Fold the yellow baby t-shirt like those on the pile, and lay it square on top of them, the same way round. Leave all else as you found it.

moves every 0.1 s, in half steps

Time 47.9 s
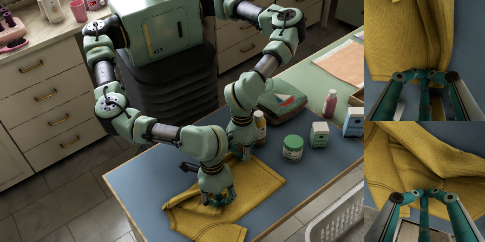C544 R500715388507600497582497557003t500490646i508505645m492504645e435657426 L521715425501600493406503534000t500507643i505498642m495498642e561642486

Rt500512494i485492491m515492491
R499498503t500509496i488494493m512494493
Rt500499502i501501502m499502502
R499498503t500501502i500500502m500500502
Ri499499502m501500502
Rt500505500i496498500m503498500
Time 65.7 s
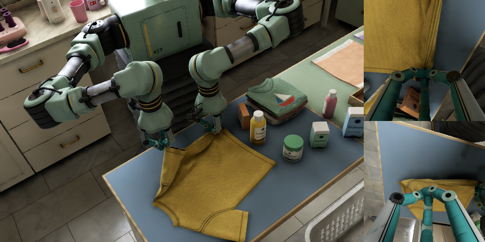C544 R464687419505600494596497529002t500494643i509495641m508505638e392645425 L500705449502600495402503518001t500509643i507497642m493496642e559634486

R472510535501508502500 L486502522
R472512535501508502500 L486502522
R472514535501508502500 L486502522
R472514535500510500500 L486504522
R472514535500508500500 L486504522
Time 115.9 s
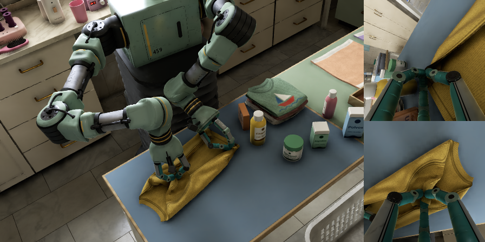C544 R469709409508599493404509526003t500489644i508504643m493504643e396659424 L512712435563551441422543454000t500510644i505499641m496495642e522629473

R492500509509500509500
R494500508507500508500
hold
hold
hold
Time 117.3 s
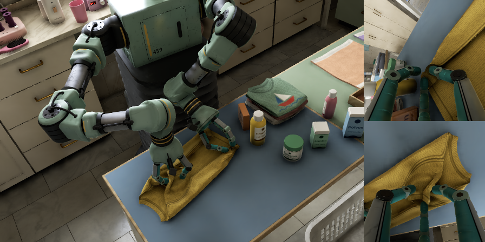C544 R467709410503600497404503526044t500469646i525515646m474515646e397658424 L512712436563551441422543454025t500522646i517490645m483490645e521629473

Rt500496500 Lt500505501i507496502m493496502
Rm499501500 Li502499501m499499501
Lt500499500
R499492504 L499494504
R499486504 L499490504
R498474507 L497484505
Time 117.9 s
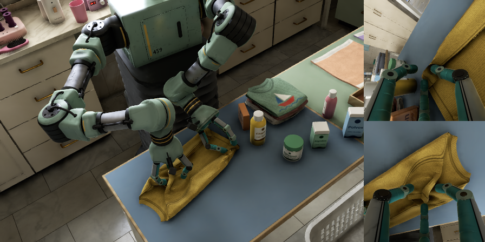C544 R467708410503600497404503526050t500467646i529517646m471516646e397658424 L512711436563551441422543454032t500524647i521488647m479488647e521629473

R496466508 L496478508
R494458508 L494472508
R492454507 L491468511501500502500
R487452504 L491464511507502508500
R479450501 L491462511513500515500
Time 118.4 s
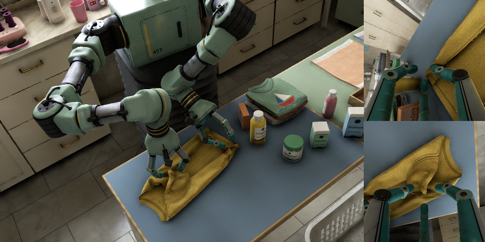C544 R465700411503600497404503526050t500467646i529517646m471516646e396653424 L510706437561553442421542455032t500524647i521488647m479488647e522625474

R473452496503506501500 L493462511519500519500
R468454494503510501500 L493462511520500521500
R461458490503516501500 L494462513520500523500
R458460487501516502500 L492462513520500523500
R453462486501518502500 L492462515520500523500
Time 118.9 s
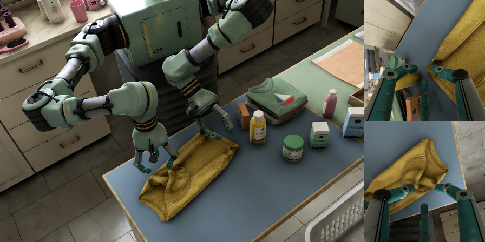C544 R458692409502600498406502534050t500467646i529517646m471516646e391647425 L508699440552569450415535460032t500524647i521488647m479488647e533619478

R454464488501516502500 L492462513522500522500
R454468490503518501500 L492464515522500522500
R455472492503516501500 L492464515522500522500
R455476492503518501500 L492464515520500523500
R454478494501516502500 L491464516520500523500
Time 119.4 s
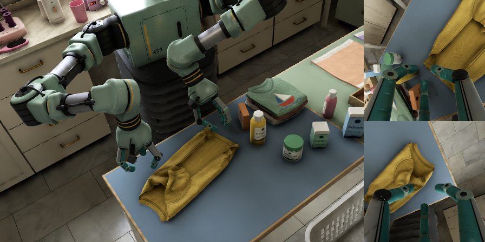C544 R449687406501600499411501545050t500467646i529517646m471516646e384643427 L506693442540583462410528465032t500524647i521488647m479488647e543617483

R450478496501516502500 L491466516520500523500
R451480498501516502500 L491466516520500521500
R453484497500516500500e466500513 L493470517519500519500
R458486499500514500500e470502512 L494472515516500518500
R466490499500510500500e478504510 L496478514513500515500
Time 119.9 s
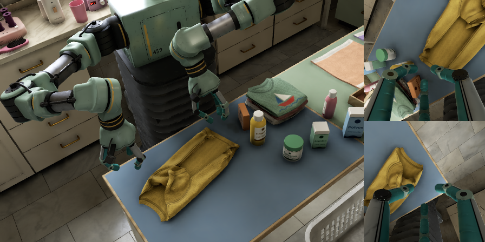C544 R439684405501600500416501554050t500467646i529517646m471516646e376642430 L504687445528592473407519468032t500524647i521488647m479488647e550616487

R475492500501508502500e489504504 L497484509510500511500
Re494502502 L498490507e511510501
hold
hold
L501498504
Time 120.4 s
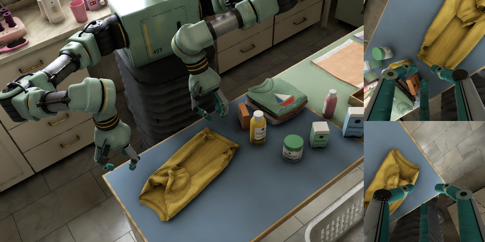C544 R437683404500600500417500556050t500467646i529517646m471516646e374642431 L503686446525594476406517469032t500524647i521488647m479488647e552617487

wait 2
L502498499501500502500t500508500i507496500m493496500
L505500496503500503500t500514500i512493500m488493500
L507504489508500506500
L510506486511500509500
L512508479514500510500
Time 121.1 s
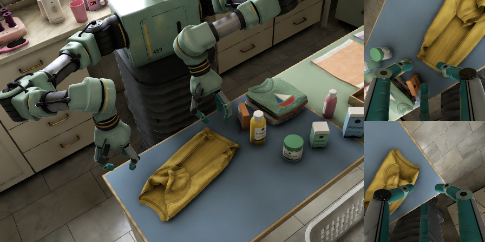C544 R437683404500600500417500556050t500467646i529517646m471516646e374642431 L504687445522595480406516470058t500537647i532481647m468481647e553619487

L515510476517500513500i501500500
L516512473520500515500
L518514473522498516500
L519514475522498516500
L519516475522498516500
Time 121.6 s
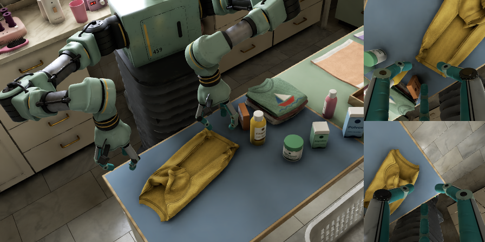C544 R437683404500600500417500556050t500467646i529517646m471516646e374642431 L507689440513599493405510471060t500538647i533481647m467481647e555623486

L518518477521500518500
L516518480521500518500
L515518482521500518500
L516518484522500516500
L515520489522500516500
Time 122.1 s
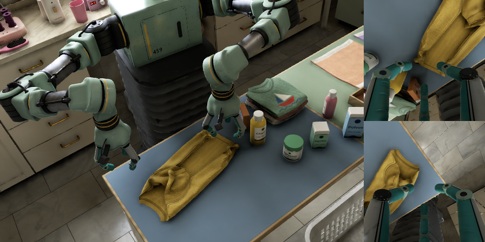C544 R437683404500600500417500556050t500467646i529517646m471516646e374642431 L510694435501600509404503471060t500538647i533481647m467481647e555629484

L514520491522498516500
L511520494523498518500
L511522494523498518500
L510522499523500518500
L508524499522500516500
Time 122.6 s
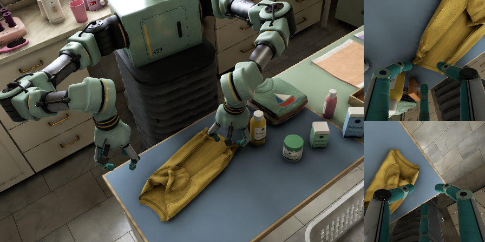C544 R437683404500600500417500556050t500467646i529517646m471516646e374642431 L512698434489596525404497471060t500538647i533481647m467481647e552635482

L508524504522500516500
L508524506522498516500
L509526508517498513500
L509526509511500509500
L509526509
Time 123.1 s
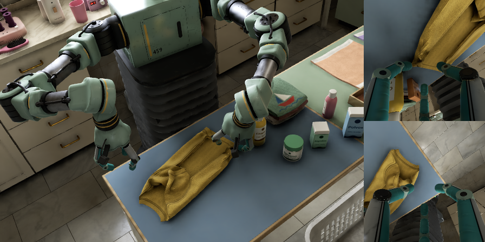C544 R437683404500600500417500556050t500467646i529517646m471516646e374642431 L513704434479590537405491469060t500538647i533481647m467481647e549641479

L508524512
L508522512
L506520513
L506516511
L503510509
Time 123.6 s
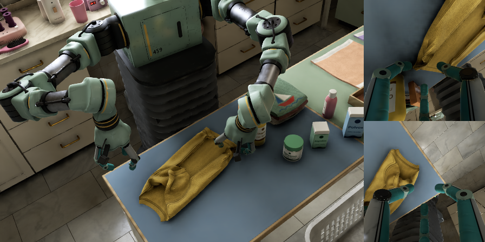C544 R437683404500600500417500556050t500467646i529517646m471516646e374642431 L515708436479590538405491470060t500538647i533481647m467481647e550644480

hold
hold
hold
L499498504
L496498508
L493498511
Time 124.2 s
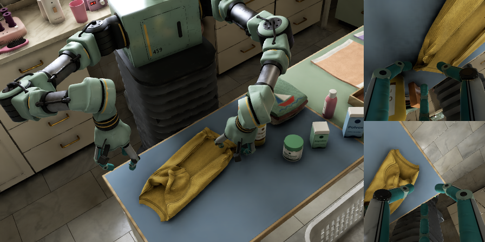C544 R437683404500600500417500556050t500467646i529517646m471516646e374642431 L515709437479590538405491470060t500538647i533481647m467481647e551644480

L490498514
L487496517
L485496520
L484496520
L482496521
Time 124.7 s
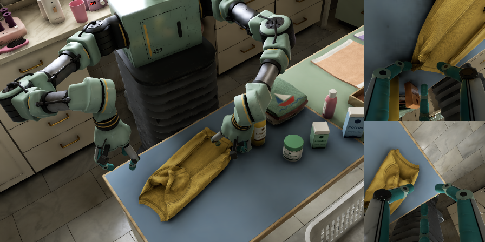C544 R437683404500600500417500556050t500467646i529517646m471516646e374642431 L512709439479590538405491470060t500538647i533481647m467481647e553644481

L482494521
L482492521
L484488520
L484486520
L484486520
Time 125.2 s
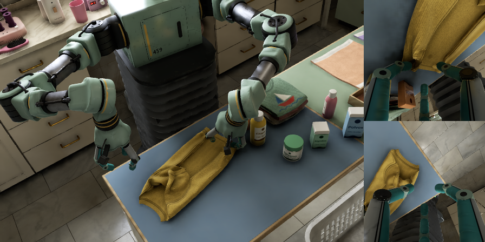C544 R437683404500600500417500556050t500467646i529517646m471516646e374642431 L508708443479590538405491470060t500538647i533481647m467481647e554644482

L482488521
L482490521
L482492521
L482496523
L482498523
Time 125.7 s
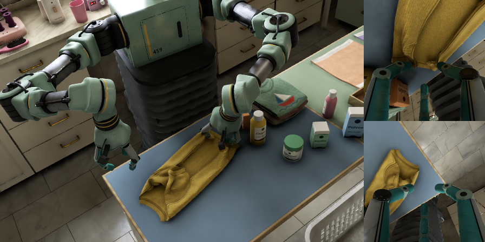C544 R437683404500600500417500556050t500467646i529517646m471516646e374642431 L504706446479590538405491470060t500538647i533481647m467481647e555643482

L482502523
L482504521
L483506518
L483508518
L487508517
